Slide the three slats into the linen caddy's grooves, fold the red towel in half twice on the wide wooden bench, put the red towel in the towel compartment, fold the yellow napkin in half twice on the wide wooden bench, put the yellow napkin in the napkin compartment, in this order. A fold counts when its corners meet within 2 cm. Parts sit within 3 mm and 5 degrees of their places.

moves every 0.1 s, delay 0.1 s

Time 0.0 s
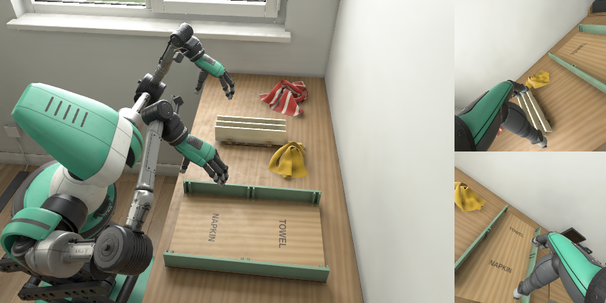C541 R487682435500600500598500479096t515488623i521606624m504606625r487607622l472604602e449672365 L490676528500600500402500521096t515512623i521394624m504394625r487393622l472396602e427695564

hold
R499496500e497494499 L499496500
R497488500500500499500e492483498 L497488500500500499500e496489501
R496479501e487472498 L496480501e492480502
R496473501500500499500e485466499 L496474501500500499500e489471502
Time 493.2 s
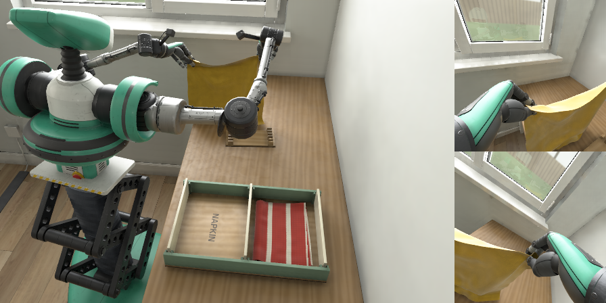C541 R534672581493597523511478597000t514552619i524555625m504556625r487551622l472553609e513659470 L466681589565576502488512402000t516455625i522449626m505452626r487454622l472451609e356682580

R502506516499500500500 L502506515499499500500e496499501
R502504516 L502505516
R501503517 L501504517499500500500
R501504517 L501504517
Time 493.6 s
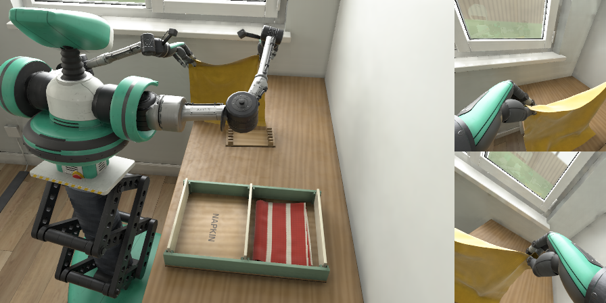C541 R534674587492597522511479597000t514552619i524555625m504556625r487551622l472553609e513659477 L467683595565576501488511401000t516455625i522449626m505452626r487454622l472451609e354682580

R502504516499500500500 L502503517
R502504515 L502503516
R502503513 L501503513499500500500
R501502511 L501503511
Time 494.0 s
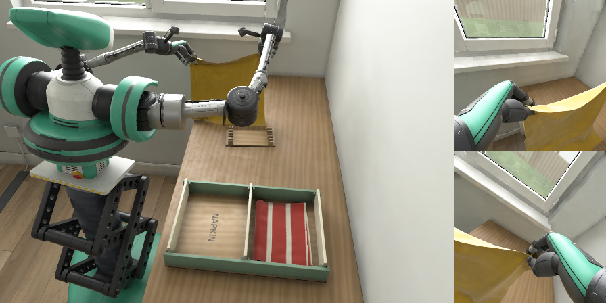C541 R535676594492597521511480597000t514552619i524555625m504556625r487551622l472553609e513659484 L468685602565576500488510401000t516455625i522449626m505452626r487454622l472451609e354683580

R500501507 L501501507
R500500504 L500500503
R500499502
hold
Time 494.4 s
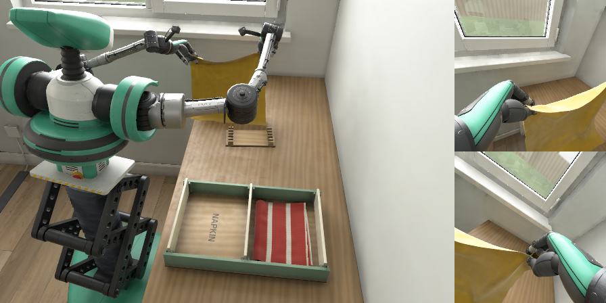C541 R535676596492597521511480597000t514552619i524555625m504556625r487551622l472553609e513659486 L468685604565576500488510401000t516455625i522449626m505452626r487454622l472451609e354683580

L500500500
hold
hold
hold
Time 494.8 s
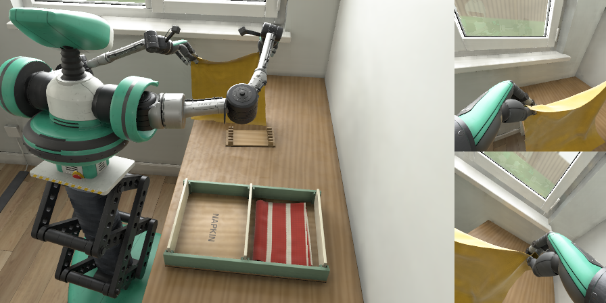C541 R535676596492597521511480597000t514552619i524555625m504556625r487551622l472553609e513659486 L468685604565576500488510401000t516455625i522449626m505452626r487454622l472451609e354683580

R499499500
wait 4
R500499501499500500500 L500499501
R500499503 L500499503
R500499506499500500500 L500498505
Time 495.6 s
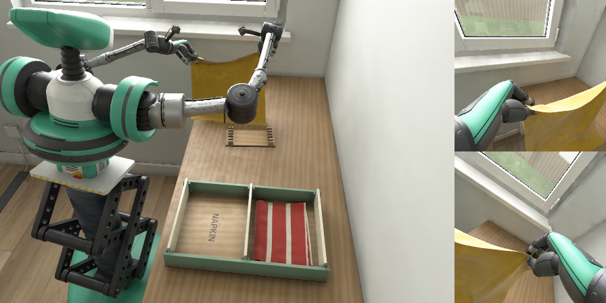C541 R535676597492598521511480597000t514552619i524555625m504556625r487551622l472553609e513659487 L468685605565576500488510401000t516455625i522449626m505452626r487454622l472451609e354683580

R501500508499500500500 L500498507
R503500511498500500500e498494514 L500497510
R504500514498500500500 L501496512
R503500515498500500500 L501497514500499500500e500494502
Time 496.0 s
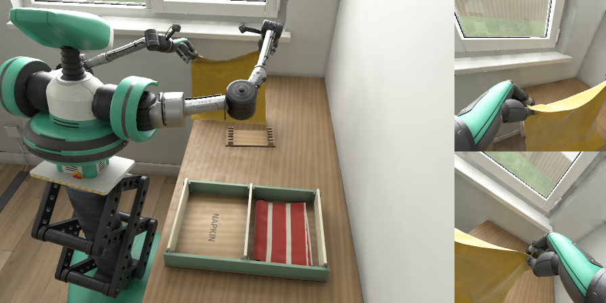C541 R536676601492598518511483598000t514552619i524555625m504556625r487551622l472553609e512657493 L468684608565576500488510401000t516455625i522449626m505452626r487454622l472451609e354682581

R502503514 L500500513
R502507511 L500504511501499500500
R502510508501500500500 L501508509502500499500
R501511507502500499500 L501511507
